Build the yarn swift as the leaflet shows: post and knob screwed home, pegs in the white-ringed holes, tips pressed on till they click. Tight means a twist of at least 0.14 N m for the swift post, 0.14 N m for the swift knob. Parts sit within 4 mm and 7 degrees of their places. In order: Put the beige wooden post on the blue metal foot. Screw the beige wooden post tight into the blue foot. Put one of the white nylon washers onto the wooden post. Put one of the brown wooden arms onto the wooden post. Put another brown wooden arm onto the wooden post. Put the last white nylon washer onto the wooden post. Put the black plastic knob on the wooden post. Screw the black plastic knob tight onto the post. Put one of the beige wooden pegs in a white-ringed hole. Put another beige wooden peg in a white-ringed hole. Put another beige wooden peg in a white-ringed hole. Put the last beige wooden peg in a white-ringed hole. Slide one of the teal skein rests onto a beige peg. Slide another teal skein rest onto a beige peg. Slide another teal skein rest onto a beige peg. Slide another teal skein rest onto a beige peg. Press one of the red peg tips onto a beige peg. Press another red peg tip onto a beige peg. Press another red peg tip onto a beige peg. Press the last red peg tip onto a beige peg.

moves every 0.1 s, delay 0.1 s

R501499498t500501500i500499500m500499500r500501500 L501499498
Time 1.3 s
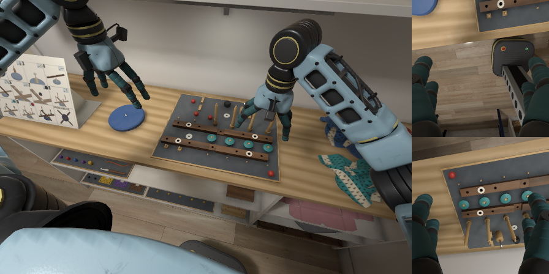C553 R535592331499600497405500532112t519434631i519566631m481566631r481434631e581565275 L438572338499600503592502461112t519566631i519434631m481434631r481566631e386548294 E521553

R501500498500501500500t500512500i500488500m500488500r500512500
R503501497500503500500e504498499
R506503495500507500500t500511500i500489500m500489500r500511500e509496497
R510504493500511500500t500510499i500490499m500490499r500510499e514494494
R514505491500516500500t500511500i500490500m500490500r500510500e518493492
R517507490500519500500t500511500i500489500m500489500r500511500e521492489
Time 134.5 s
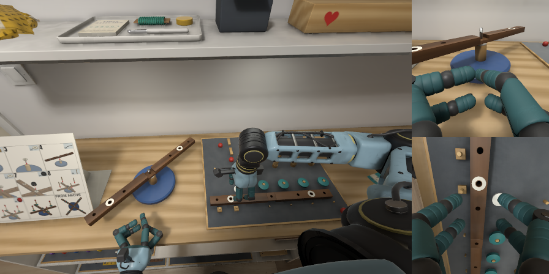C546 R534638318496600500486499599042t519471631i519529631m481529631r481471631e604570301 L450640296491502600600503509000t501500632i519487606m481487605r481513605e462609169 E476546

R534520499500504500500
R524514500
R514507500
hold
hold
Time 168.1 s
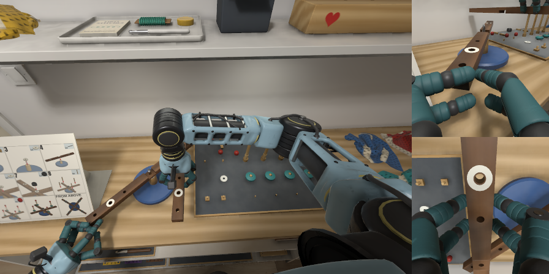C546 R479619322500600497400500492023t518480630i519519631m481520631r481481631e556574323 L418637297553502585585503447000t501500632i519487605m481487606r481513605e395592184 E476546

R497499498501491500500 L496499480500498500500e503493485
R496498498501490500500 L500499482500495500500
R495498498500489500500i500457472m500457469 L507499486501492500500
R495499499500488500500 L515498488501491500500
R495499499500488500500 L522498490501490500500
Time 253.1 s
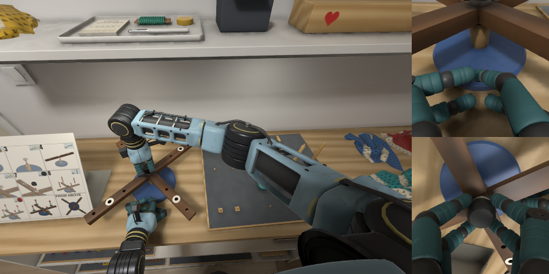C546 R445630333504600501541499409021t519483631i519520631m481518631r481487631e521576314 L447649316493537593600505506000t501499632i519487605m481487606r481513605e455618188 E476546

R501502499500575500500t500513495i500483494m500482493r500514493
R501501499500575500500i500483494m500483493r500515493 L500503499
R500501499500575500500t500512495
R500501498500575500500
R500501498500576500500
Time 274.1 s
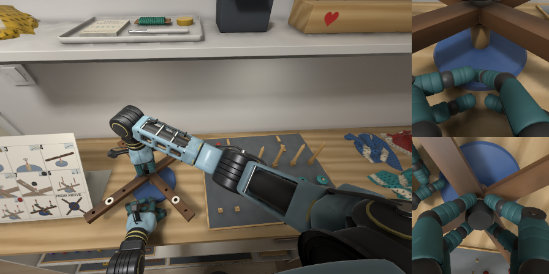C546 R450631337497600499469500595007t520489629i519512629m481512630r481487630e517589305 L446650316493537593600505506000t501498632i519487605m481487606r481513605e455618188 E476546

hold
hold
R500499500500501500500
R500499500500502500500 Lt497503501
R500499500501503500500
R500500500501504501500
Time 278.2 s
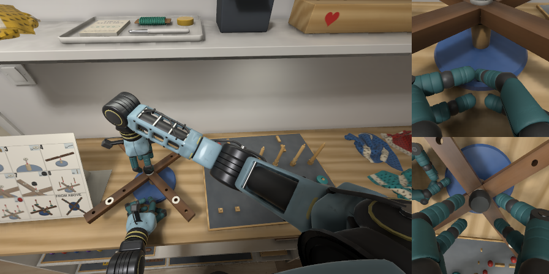C546 R450621336497600500475499597036t518474631i519526631m481526631r481474631e516586306 L446650316493537593600505506000t501500632i519487605m481487606r481513605e456618188 E476546

R501500500e503489499 Lt497507501e498486503
Re503487498 Lt497508501e498483504
Re503485497 Lt497508501e498480505
Re502483496 Le499477506
Re502482495 Lt497507501e499475507
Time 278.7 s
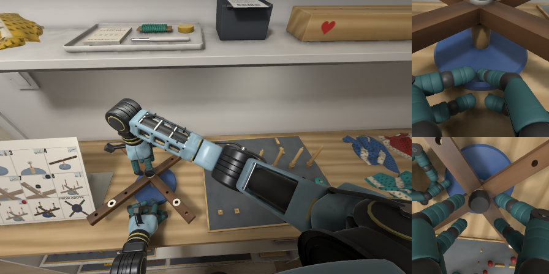C546 R450626337497600500474499597036t518474631i519526631m481526631r481474631e516586307 L446654316492537592600505507000t502503632i519487605m481487606r481513605e456617189 E476546

Re502481495 Lt496505501e499474508
Re502480495 Lt496504501e498474509
Re501479495 Le498474509
Re501480495 Lt497502500e499476510
R501499500e500481496 Lt497500499e499478509
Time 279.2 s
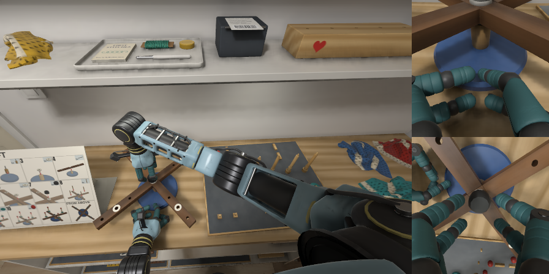C546 R448634336497600500474499596036t518474631i519526631m481526631r481474631e515587305 L444662316492537593600505507001t501504634i519487605m481487606r481513605e454616191 E476546

Re500484496 Lt497499499e499481509
Re500487497 L500503499t497498498e499485507
L500503499t497498498
Lt497497498
hold
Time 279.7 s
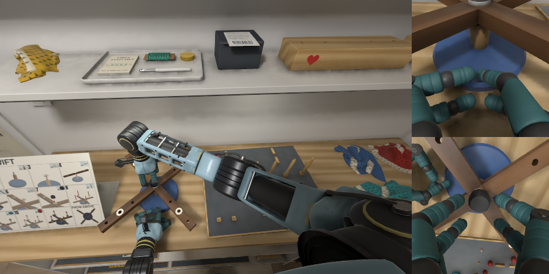C546 R448646336497600500473500596036t518474631i519526631m481526631r481474631e515593303 L445674316492537593600505507000t501502633i519487605m481487606r481513605e454620194 E476546

Lt497497498
hold
Lt498497497
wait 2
R502498499500501501500 Lt497497498
R505498499500503502500 L499503499t497497498
R511497500500506504500
R517496500500509506500
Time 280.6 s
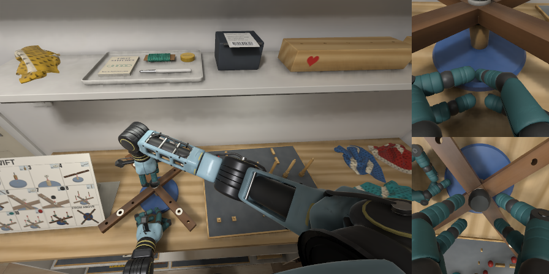C546 R455644336496600500475499597036t518474631i519526631m481526631r481474631e523592303 L452673316492537592600505507000t501500633i519487605m481487606r481513605e460619194 E476546

R523495500499512509500
R527494500499514511500 Lt497497497
R529494500499516511500
R530494499499516511500
R531494499500516511500
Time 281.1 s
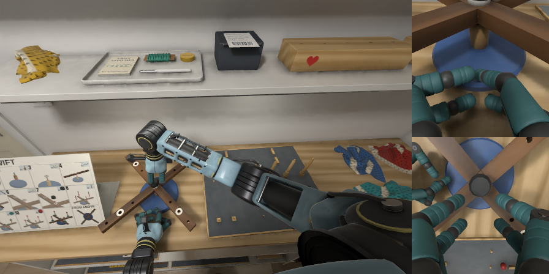C546 R456644336484599501489497599036t518474631i519526631m481526631r481474631e529602303 L445674316492537592600505507000t501499632i519487605m481487606r481513605e454621194 E476546

R531494499500516512500 Lt497498498
R531496500500516512500e543515485 L499504498
R530498500500516512500
R530500500502516512500
R529501499504516511500 Lt497499499
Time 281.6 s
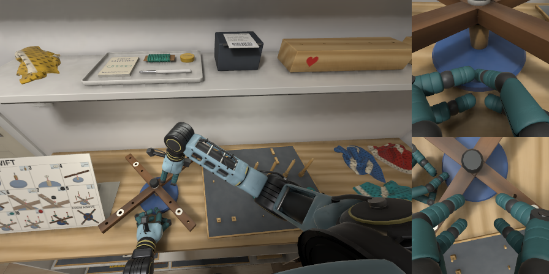C546 R467643335469595506511497599036t518474631i519526631m481526631r481474631e545610298 L445675316492537592600505507000t501499632i519487605m481487606r481513605e454620194 E476546

R529501499506516511500
R529501499506515511500
R528502500507515511500 Lt497500499
R528502500507515511500
R528503500507515511500
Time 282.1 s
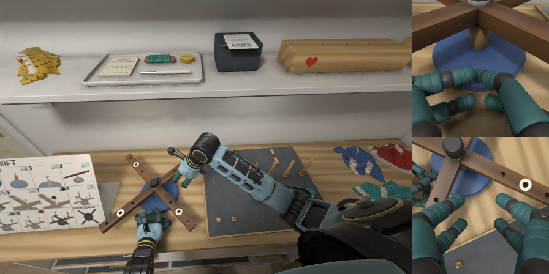C547 R482644335458589518531495595036t518474631i519526631m481526631r481474631e566615288 L450676315492537593600505507000t501498632i519487605m481487606r481513605e458621194 E476546

R528503500507515511500 L499503499t497501499
R528504500507515511500
R528504500507515511500 L499504499t498501499
R529504500508515512500 Lt498502499
R529504500508515512500
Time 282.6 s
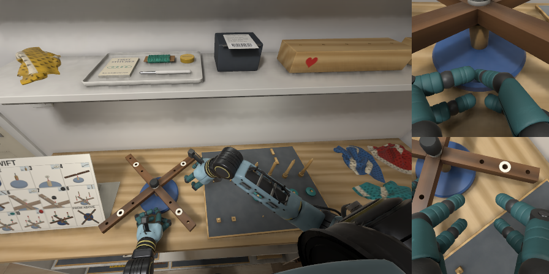C547 R494646335450579537552493585036t518474631i519526631m481526631r481474631e580616274 L450676315492537592600505507000t501498632i519487605m481487606r481513605e458621194 E476546

R529505500508515511500e526493459
R529505501507515511500
R529506501507516511500
R530506501508516511500
R530506500510515510500 L499504498
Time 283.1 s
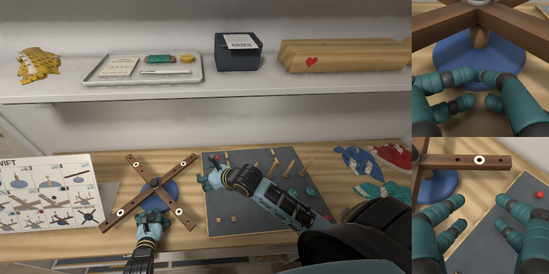C547 R505648336448566554569495573036t518474631i519526631m481526631r481474631e589614259 L450676315492537592600505507000t501499632i519487605m481487606r481513605e458621194 E476546

R531506500512513510500 Lt497502500
R531507500513512509500
R532508500514512508500
R532510500515512508500
R532512500515512507500
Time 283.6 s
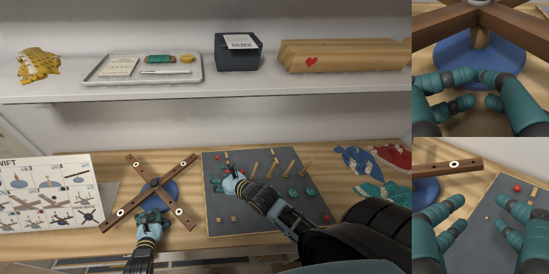C547 R516650337451550571581496559036t518474631i519526631m481526631r481474631e591610241 L449676315492537593600505507000t501499632i519487605m481487606r481513605e458621194 E476546

R532512500516512507500 Lt497503499
R533513500516512507500
R534513500515512508500
R535513500515512508500
R537512501515512508500 Lt497501499
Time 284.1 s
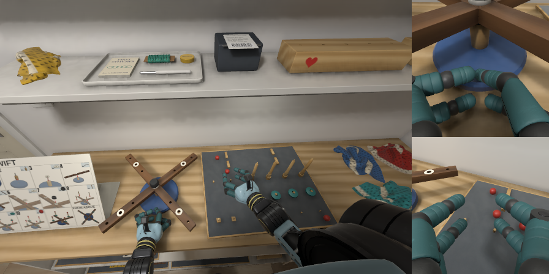C547 R529654339459529586589495545036t518474631i519526631m481526631r481474631e583609225 L449676315492537593600505507000t502500632i519487605m481487606r481513605e458621194 E476546

R539512502515511507500 Lt497500499
R542512503515510506500
R545512504514509505500e486508502
R545511506512508504500
R542509507510507503500 Lt497501500
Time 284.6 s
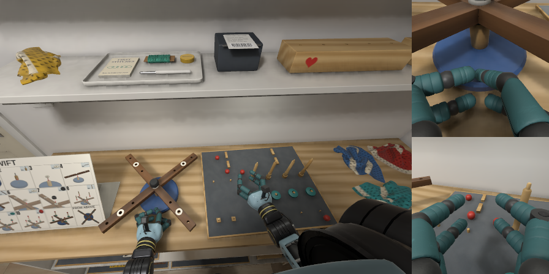C547 R545658340469508595595496531036t518474631i519526631m481526631r481474631e575611222 L449676315492537593600505507000t501499632i519487605m481487606r481513605e459621194 E476546

R533507506507506502500
R524505505505504502500
R514503503503503501500
Lt497502499
hold
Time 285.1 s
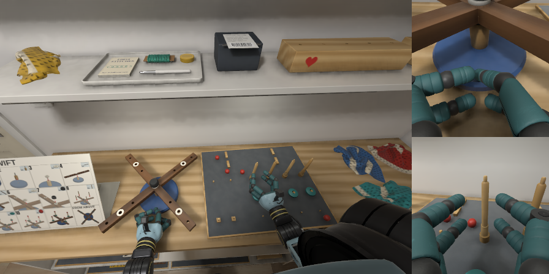C546 R553659344475497597597497525036t518474631i519526631m481526631r481474631e570612226 L445675316491537593600505507000t501499632i519487605m481487606r481513605e454621195 E476546

hold
hold
Lt497502500
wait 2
R498500501 Lt497503499
hold
